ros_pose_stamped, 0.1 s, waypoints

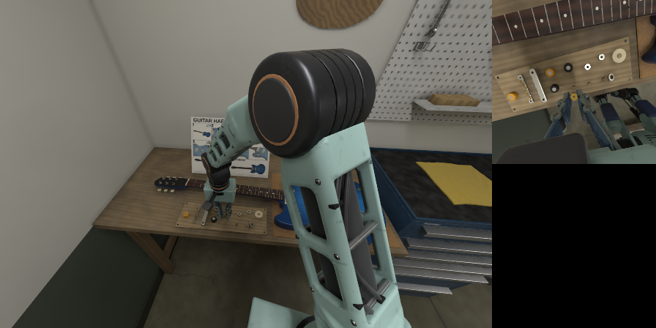R 339 335 86, 0 0 -100, 16 -99 0, 16. Base. Head 15 42. Camera 1 157 687, 72 19 -67, 26 -97 0
pose: {position: {x: 0.3394, y: 0.3346, z: 0.0862}, orientation: {x: -0.997, y: -0.082, z: 0.000, w: 0.001}}
gripper: {position: 0.0158}
base: {forward: 0.0000, left: 0.0000, turn_left: 0.000}
head: {pan: 0.262, tilt: 0.733}

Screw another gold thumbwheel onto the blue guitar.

pose: {position: {x: 0.3449, y: 0.3241, z: 0.1108}, orientation: {x: -0.997, y: -0.078, z: 0.001, w: 0.001}}
gripper: {position: 0.0103}
base: {forward: -0.0003, left: 0.0003, turn_left: 0.000}
head: {pan: 0.255, tilt: 0.734}
